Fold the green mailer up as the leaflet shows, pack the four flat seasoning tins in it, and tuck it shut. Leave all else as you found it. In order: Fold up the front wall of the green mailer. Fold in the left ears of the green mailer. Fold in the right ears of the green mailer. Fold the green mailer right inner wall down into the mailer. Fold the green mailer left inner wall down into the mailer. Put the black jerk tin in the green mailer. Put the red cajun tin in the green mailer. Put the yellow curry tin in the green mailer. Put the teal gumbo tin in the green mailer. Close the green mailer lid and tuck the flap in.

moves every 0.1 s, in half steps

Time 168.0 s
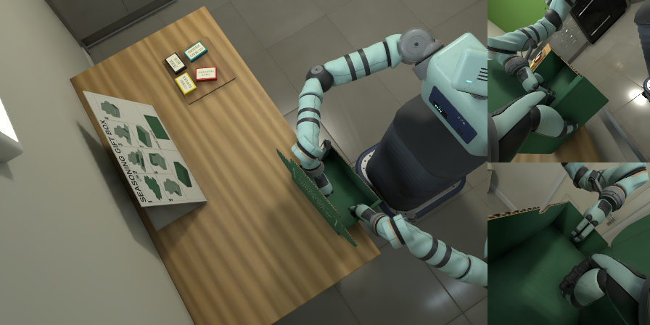C571 R537824334500600500548500412000t509535601i517539602m503543603e537797422 L565820310500600494565495424005t515462603i518446603m504443603e642793267

L494510508
L493512505502500501500
Rt505502500i500502501 L495514503503500502500
Rt505501500i500503501m500502501 L495514503503500502500
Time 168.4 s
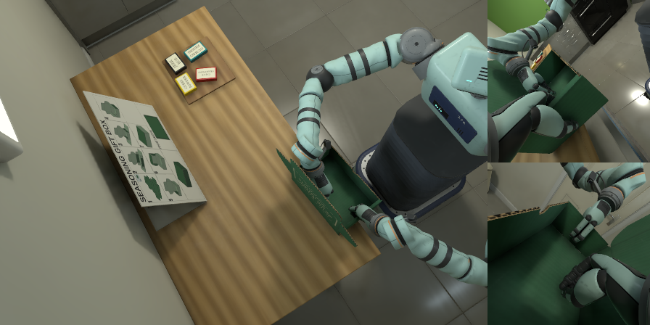C571 R537824334500600500548500412000t509536601i517539603m503543603e537797422 L565820310499600495566497425004t515461603i518446603m504443603e643794267

Rt505500501 L495516503503500502500
L493516505
Rt505503500i500501501m500501501
Rt505504499i501500500 Lm500502499
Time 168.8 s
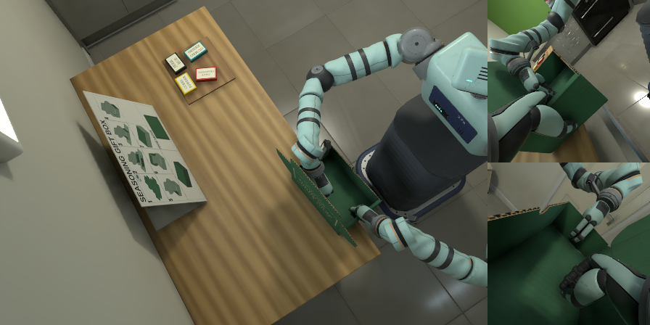C571 R537824334500600500548500412000t509536601i517540603m503543603e537797422 L565820310497600497566500425004t514460603i518445603m504442603e644795267

hold
Ri500501500
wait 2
R502500501t505504500 L496512502t504467477i499514495m500501500
R502476501t504493503i501512503m500511503 L500510497t503473484i499509498m500498501
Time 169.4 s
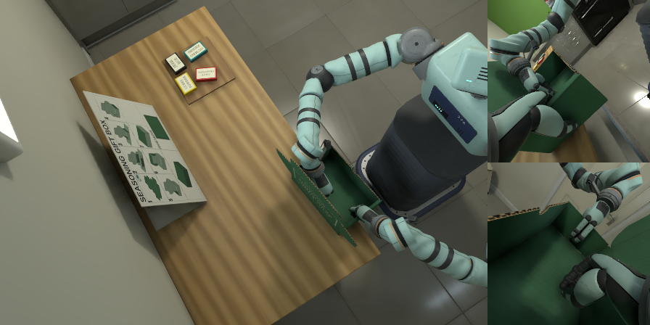C571 R537824334500600500548500412000t510537601i517540603m503543603e537797422 L565821310497600497566500425004t514459603i518444603m504442603e645795267

R501446498497506498500t503475504i501527504m500522503 Lt502481490i499506499m500496501
R505422497495514496500t502466503i501531502m500530501 Lt501488495i499505500m500498501
R512414494494522498500i500525500 Lt500494497i500505499
R516416487492526497500 Lt500496498i500503499m500499500
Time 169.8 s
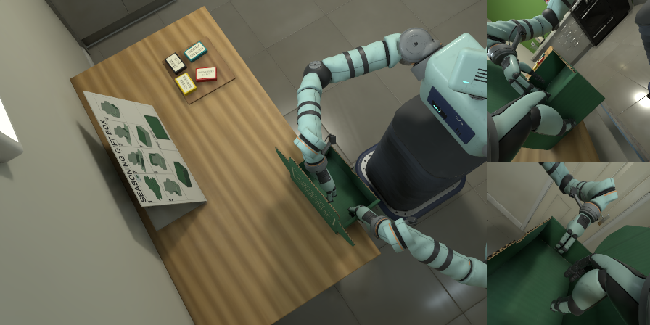C571 R538809332501600497539497408050t512508605i518571606m503572606e535789423 L565821310497600497566500425006t513456602i517439605m504436604e645795266

R526430464491524495500 Lt501498499i500503499
R536450444492520497500 Lt501499500m500499500
R542478434494510498500i500501500m500501500 Lt501497500i500505500
R538502433494500498500 Li500504500
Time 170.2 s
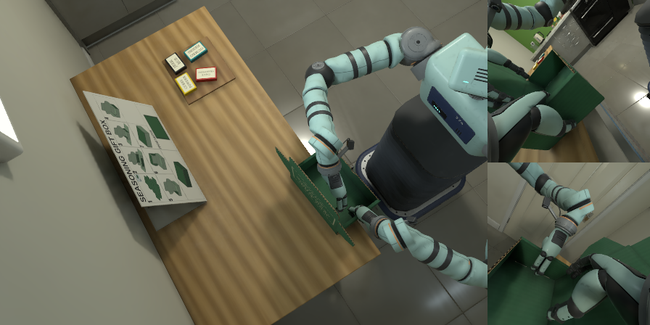C571 R545798321503600492525491404061t512502605i518576605m503576605e537782415 L565821310497600497566500425008t513457602i517439604m504436604e645795266

R524520450496486499500
R512526471497476500500 Li500505499
R504518488497482500500
Lt501497499
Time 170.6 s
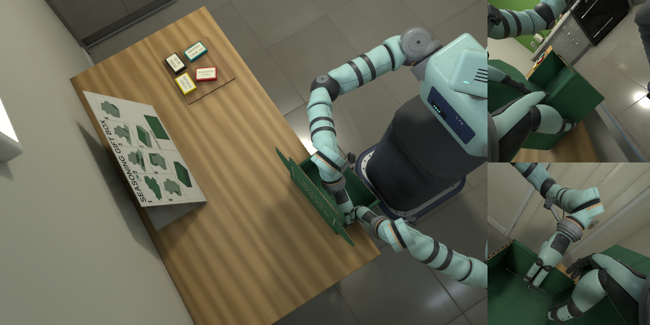C571 R548802313505599490537489408061t512502605i518576605m503576605e540785406 L565821310497600497566500425007t513457603i518439605m504435604e645795266

hold
Li500504499
R500500503
hold
R500500503
R498500503
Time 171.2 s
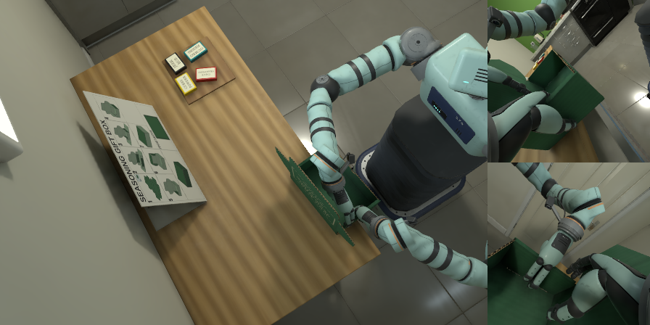C571 R548803313505599490537489408061t512502605i518576605m503576605e540786407 L565821310497600497566500425008t513457603i518439605m504435604e645795266

hold
hold
hold
R502508504 Lt502497499
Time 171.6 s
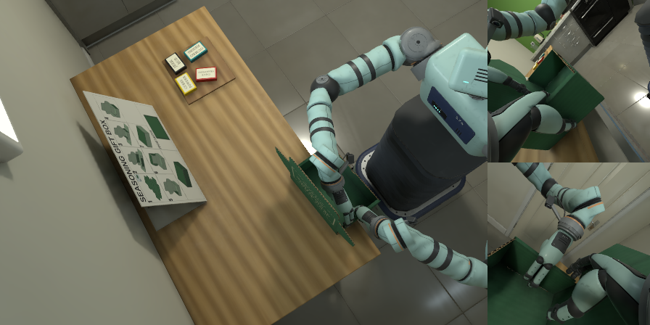C571 R548803313505599490537489408061t512502605i518576605m503576605e540786407 L565821310497600497566500425008t513457603i518439605m504435604e645795266

R499516507
R498514506
R498514503
R499518502
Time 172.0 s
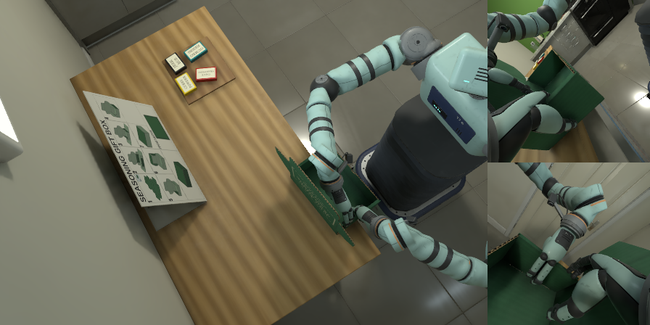C571 R548805314505599488537487408063t512502605i518579605m503576605e540788408 L565821310497600497566500425008t514457603i518439605m504435604e645795266

R499524502
R499528502i500496501
R499530502
R499528502i499488502 Lt502495499
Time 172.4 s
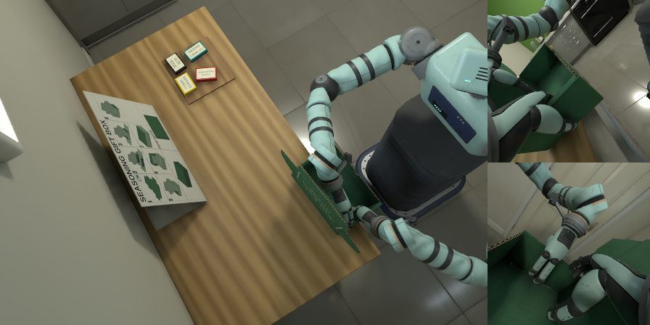C571 R548807314506599486537485408068t512502605i519590603m503576605e540790409 L565822310497600497566500425009t513459604i518440604m504435604e645795266

R497524500508500503500i498482503 Li500502500
Ri498478504 Lt502493498i500504500m500501501
Ri498474504 Lt502492497
R497516500t501497500m500503500 Lt502490496i500506499m500502500
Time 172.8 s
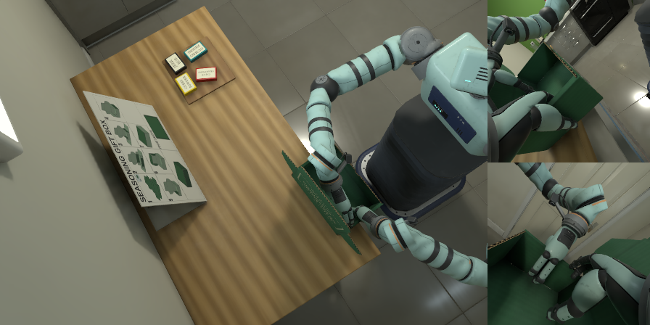C571 R548807314507599486537484409068t512502605i519589603m503577605e540791409 L565822310497600497566500425008t514458604i518440605m504436605e645795266

R497502500i498474503 Lt503481491i499512497m500505498
R496484505i498474502 Lt504473486i499518495m500508498
R493468522508506503500i499478501 Lt504474485i499519494
R488452544505510504500 Lt505473485m500507498
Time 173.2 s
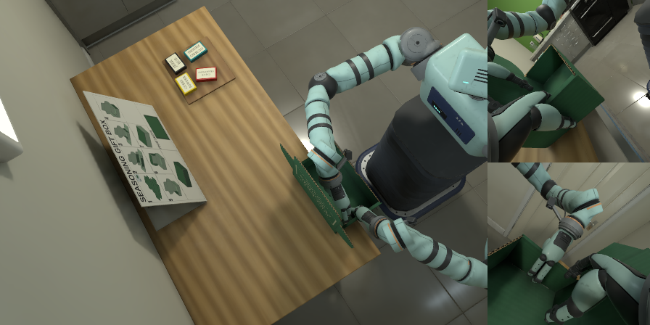C571 R547803316506599488536487407060t513499605i517565606m503579605e539787410 L565822310498600497565499424005t513457604i518441605m504438604e645795266

R483446570500516503500i501509500 L502500501500500500500i499519494m500507498
R479452591498520499500i501516500 L502500501
R472462600498520499500i501515500 L497500498497500498500
R466472601500518500500i500508499 L493500492495502496500
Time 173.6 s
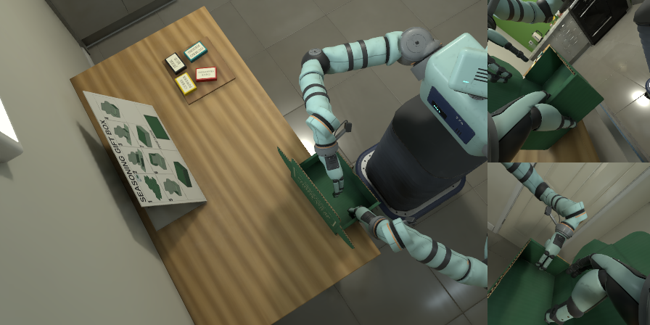C571 R541793337502599486521486403066t513499605i518577606m503579605e534782428 L564822309499600496565497424004t513457604i517441605m504439604e645794267

R459486597501516498500 L492500491494502495500
R450496596502516497500 L490500490492502497500
R449502594504514498500i500501500 L491500493492502497500
R447502593504514498500 L492500491492500497500
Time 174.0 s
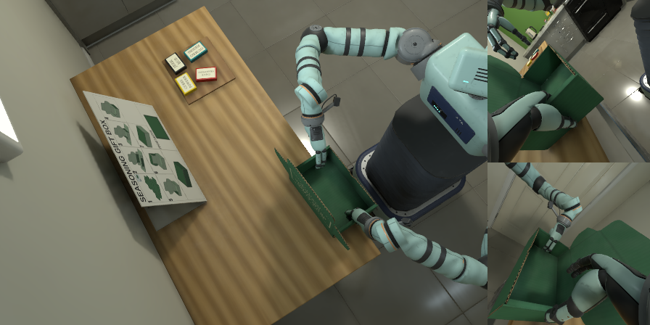C571 R530792357502599487509487401067t513499605i518579605m503579605e534781449 L562822307502600490564491423004t513457604i517441605m504439604e641792267

R447502593503516500500 L492500491494500495500
R445502592504516501500 L493498489494502495500
R438502586506520499500 L495498493
R431500578504526498500 Lt505473484m500506499
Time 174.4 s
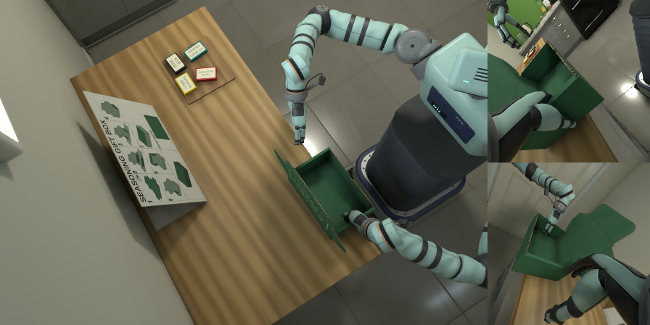C571 R517793377500599489495489401067t513499605i518579605m503579605e539780467 L561822305504599487563487423005t513457604i517441605m504439604e639791268

R426502569504530498500
R419506561506534499500
R415508556506536499500
R417508554506538499500
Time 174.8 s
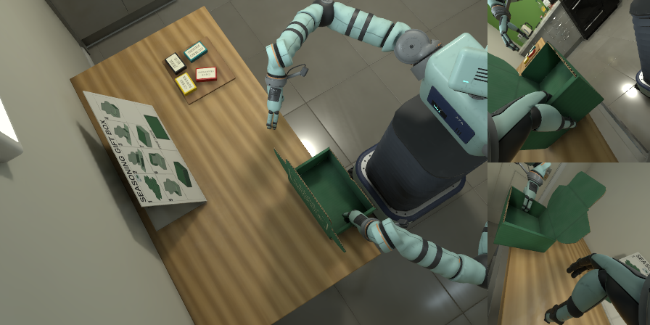C571 R501795389500600491473492404067t513499605i518579605m503579605e542778473 L561822305504599487563488423005t513457604i517441605m504438605e639791268

R417506554506538499500
R418506552504538498500
R418506552504538501500
R417506554504538501500
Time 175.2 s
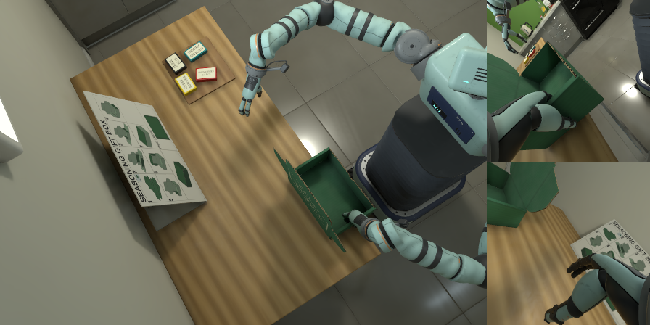C571 R480797403500600495443496418067t513499605i518579605m503579605e543777473 L561822305504599487563487423005t513457604i517441605m504438605e639791268

R415506553506538499500
R414506552506538499500
R416506551504538501500
R426504549504534501500
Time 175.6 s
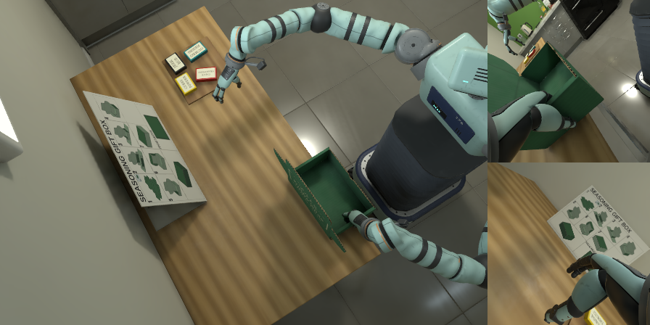C571 R461799415501600498423499437067t513499605i518579605m503579605e539776467 L561822305504599487563487423005t513457604i517441605m504438605e639791268

R456502529504522501500
hold
R501498498
hold
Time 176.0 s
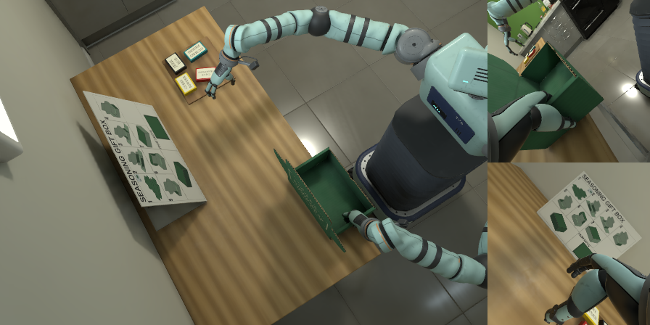C571 R457799418501600499419500442067t513499605i518579605m503579605e538776463 L561822305504599487563487423005t513457604i517441605m504438605e639791268

Lt506472484m500505499
hold
R504494498
R505494497
R505494497
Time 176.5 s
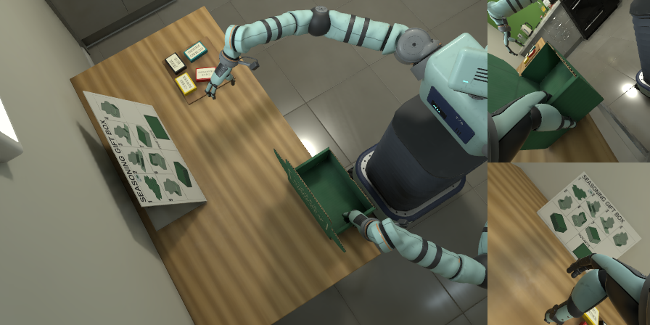C571 R457799417500600499419500442067t513499605i518579605m503579605e538776463 L561822305504599487563488423005t513457604i517441605m504438605e639791268

hold
hold
hold
B501497500
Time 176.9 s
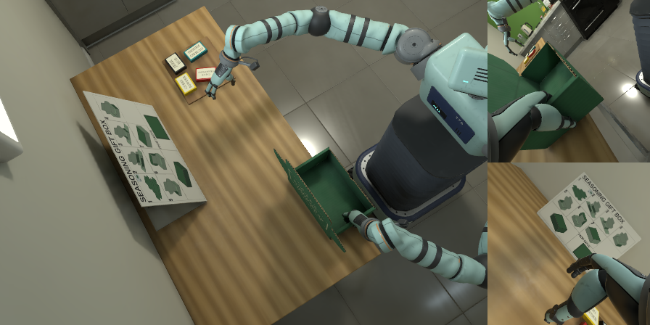C571 R457799417500600499419500442067t513499605i518579605m503579605e538776463 L561822305504599487563488423005t513457604i517441605m504438605e639791268

B504488500
B508475499
B512464499
B515455499
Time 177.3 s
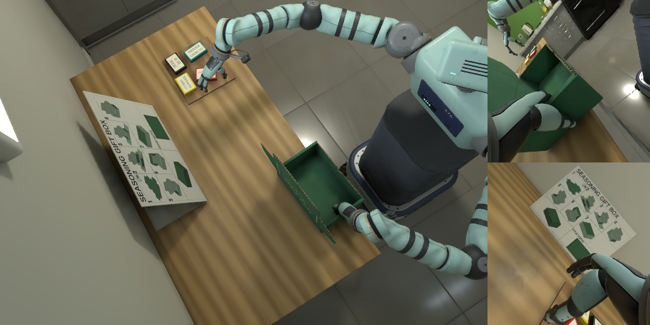C571 R448798425500600499419500442067t513499605i518579605m503579605e530776470 L551822314504599488563488423005t513457604i517441605m504438605e630791275

B517448499
B519443499
B520441498
Li501520493 B519442498
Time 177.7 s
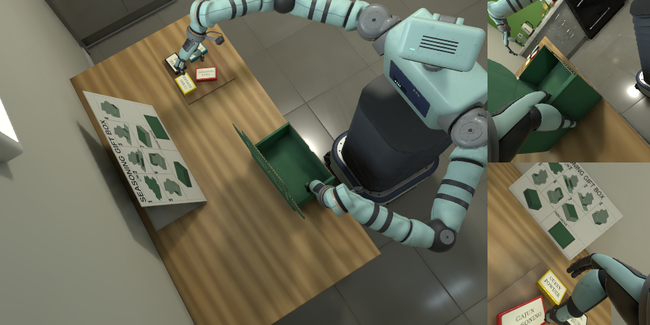C571 R427799444500600499418500442067t513499605i518579605m503579605e511776488 L530822332504599487562488423004t514457604i517441605m504439605e611791292

Lt505472483m499504500 B518445499
B516452499
B513460499
B509471499
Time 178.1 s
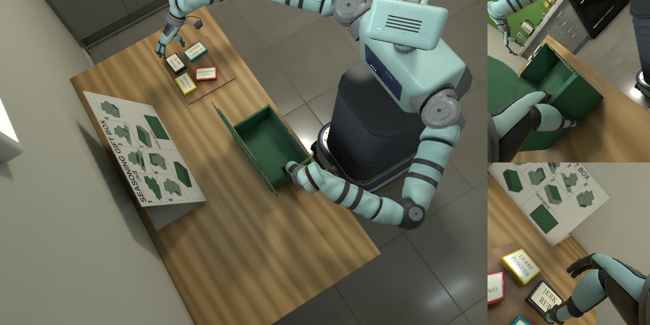C571 R411799459501600499418500442067t513499605i518579605m503579605e494776503 L514822347504599487562487423005t514456604i519441605m503438605e593791307

B506482499
hold
hold
hold
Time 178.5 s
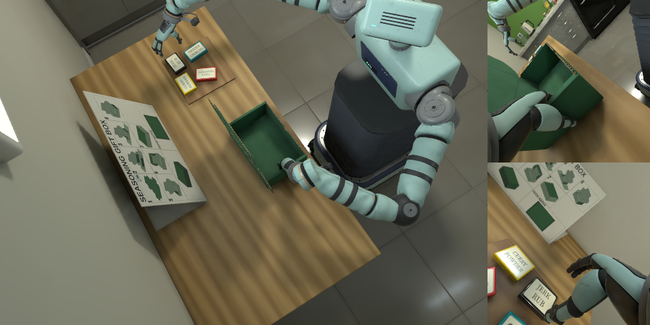C571 R410798461500600499418500442067t513499605i518579605m503579605e491776507 L512822348504599487562488423005t514456603i519440605m503438606e590791310

hold
hold
hold
hold
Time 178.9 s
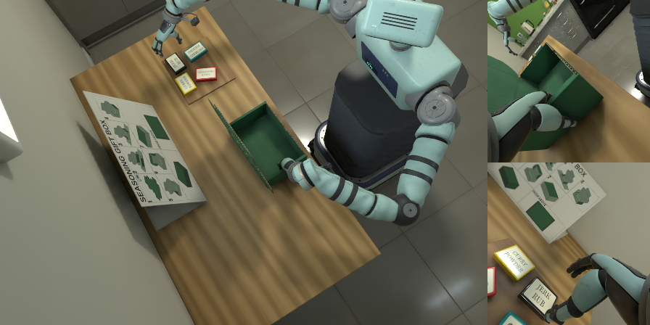C571 R410799461500600499418500442067t513499605i518579605m503579605e491776507 L512822348504599487562487423005t514456603i519441605m503438606e589791311

hold
R503510500 Lt502481490i498513496m500504499
R501524498 L503498500t500496499i500503500m500501500
R502530497 Lt500501500i500499500m500499500
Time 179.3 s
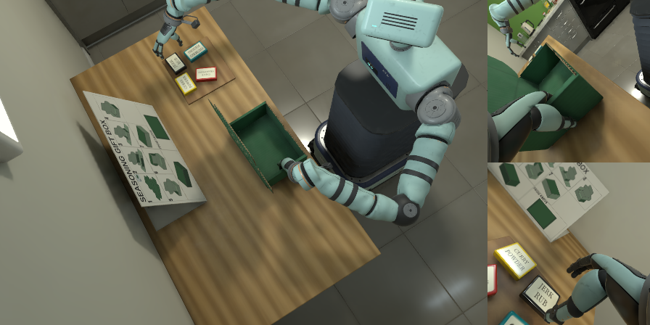C571 R409803461500600499418500442067t513499605i518579605m503579605e491777507 L512822348504599487562487423007t514457604i519440605m503437606e589791311

R502532497 L503494500502500501500t500501500i501499500m500498500
R502532497502498501500 L500482500508500506500t500501500i500498500m500498500
R504530498 L498466503514500511500t500502499i500498500m500497500
R504516498 L496446505515498510500t500510499i500493500m500494500
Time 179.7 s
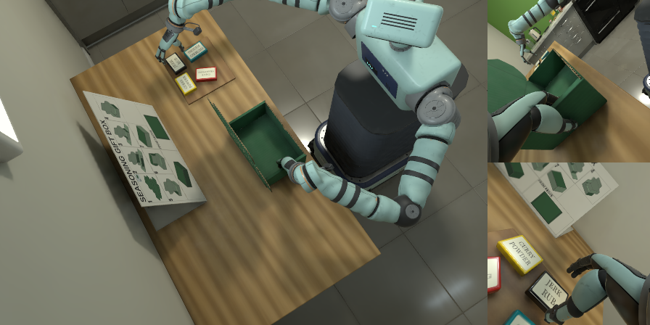C571 R409810460500600500419500442067t513499605i518579605m503579605e491781508 L511817349499600494563496422012t514460604i519437605m503434606e591791310

L496430505514498508500t499522499i499488500m500490499
L501416498509500507500t499524500i499491500m501493499
L511410486506498505500t499518501i499496500m501498500
L534430460511494506500i499502500m501502500
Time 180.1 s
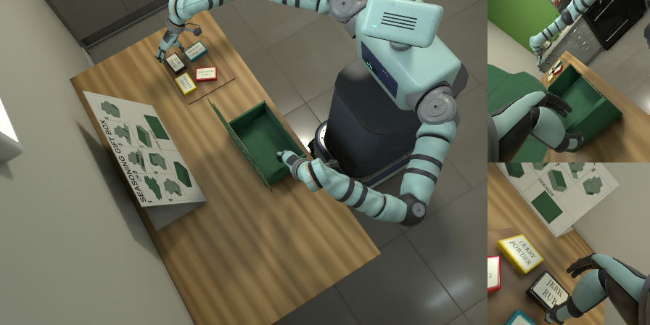C571 R409811460500600500419500442067t513499605i518579605m503579605e491781508 L512799347494600502564505423043t513483604i518427605m503427605e591784309

L554456435517490511500i500504500m500504500
L563472423520490513500i500505500m500505500
L561478426520490510500i500504500m500505500
L539488454511494506500i500504500m500505500
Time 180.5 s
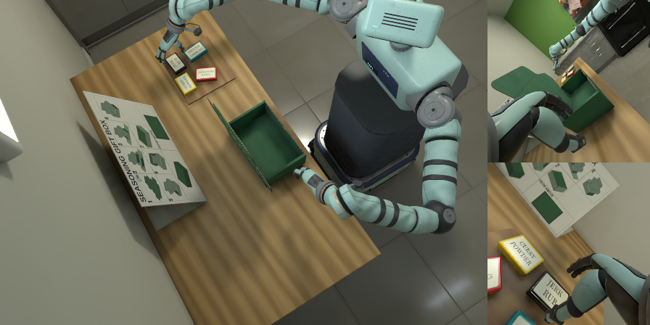C571 R410810460500600500419500442067t513499605i518579605m503579605e491781508 L524793332485598515568521430040t513485604i518433605m503433605e609784304

L514496486i500504500m500504500
Li500504500m500503500
hold
hold
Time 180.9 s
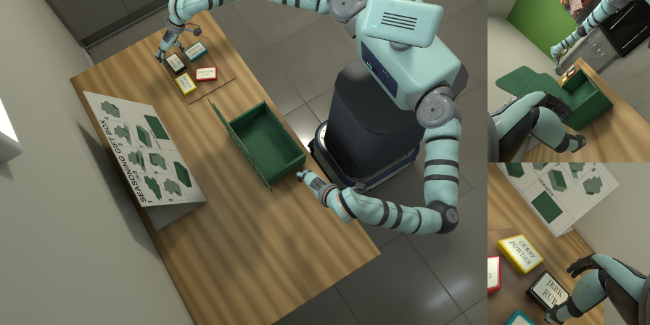C571 R409811460500600500419500442067t513499605i518579605m503579605e491781508 L524793332485598515568521430036t513485604i518437605m503436605e611784304

hold
R506494502 L506498502
L506498502
R503496502
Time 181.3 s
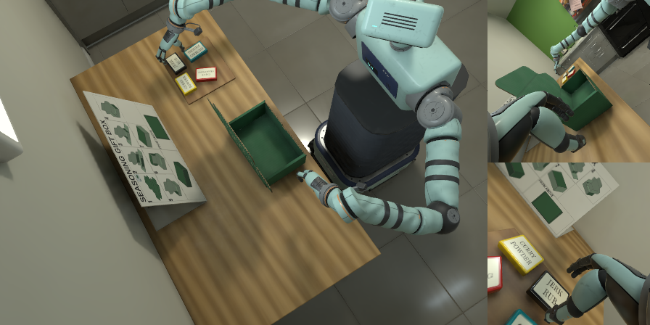C571 R410810460500600500419500442067t513499605i518579605m503579605e491781508 L524793332485598515568521430036t513485604i518437605m503436605e612784304

hold
hold
hold
R502520497
R501544496
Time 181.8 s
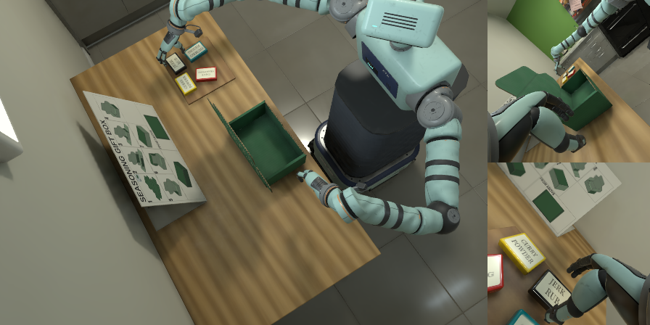C571 R410814460500600500419500442067t513499605i518579605m503579605e491782508 L525793332485598515568521430036t513485604i518437605m503436605e612784304

R500546497
R501534498
R503518500
hold
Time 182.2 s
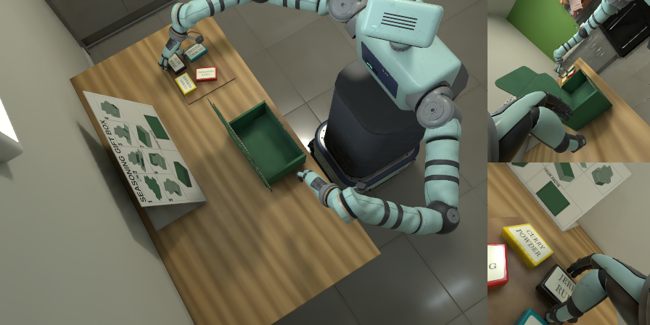C571 R409820460500600500419500442067t513499605i518579605m503579605e492786508 L524793332485598515568521430036t513485604i518437605m503436605e612784304

hold
R504496501
hold
Rt500502500i500498500m500497500
Rt500504500i500496500m500495500
Ri500496500
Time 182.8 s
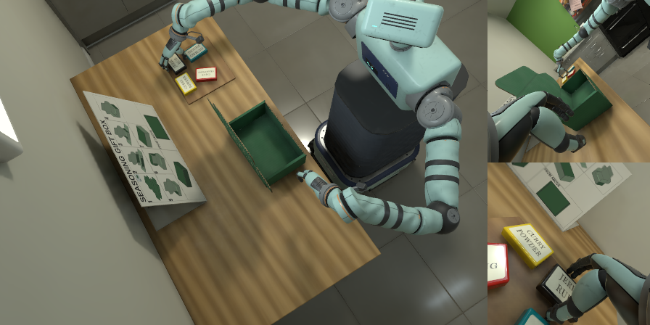C571 R409820460500600500419500442062t513502605i518577605m503576605e492786509 L524793332485598515568521430036t513485604i518437605m503436605e612784304

Rt499504500i500496500m500495500
Rt499504500i500496500m500495500
Ri500495500m500495500
Rt500503500i500495500m500495500
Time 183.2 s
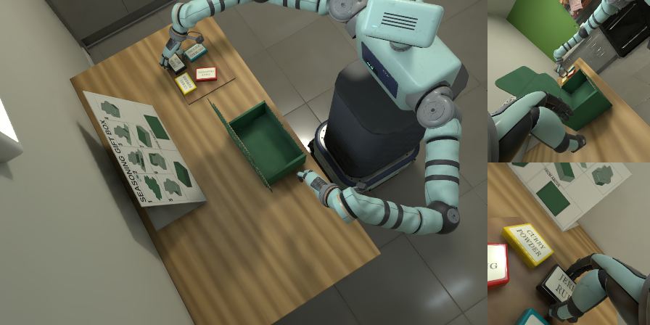C571 R409820460500600500419500442053t512506605i517571605m503571605e492786509 L524793332485598515568521430036t513485604i518437605m503436605e612784304

Rt500503500i500495500m500495500
Rt500503500i500495500m500495500
Rt500499500i500495500m500500499
Rt500504500i500498500m500499500
Rt501513499i500494499m500496499
Rt501521498i500490499m500493499
Rt501521497i500488498
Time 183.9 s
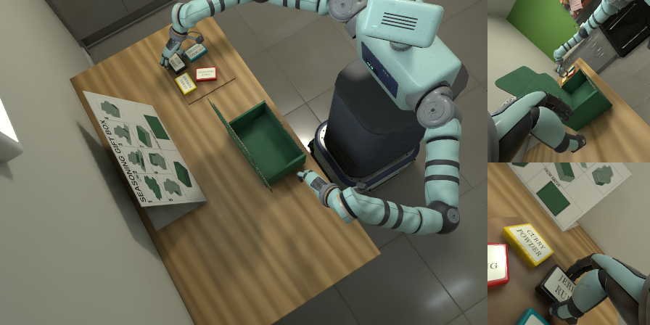C571 R409820460500600500419500442047t513508605i518567605m503568605e492786509 L524793332485598515568521430036t513485604i518437605m503436605e612784304

Rt501522497i500486498m500491498
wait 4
R502498501
hold
hold
R504460501
R507422501
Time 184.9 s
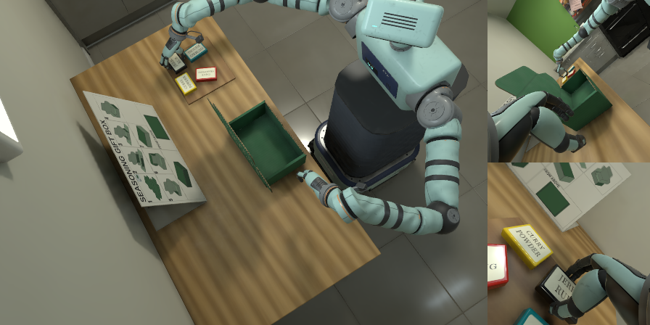C571 R409818460500600500419500442046t513508605i518567605m503567605e492785508 L524793332485598515568521430036t513485604i518437605m503436605e612784304

R517406491
R530410478
R551430461
R568452446500502500500
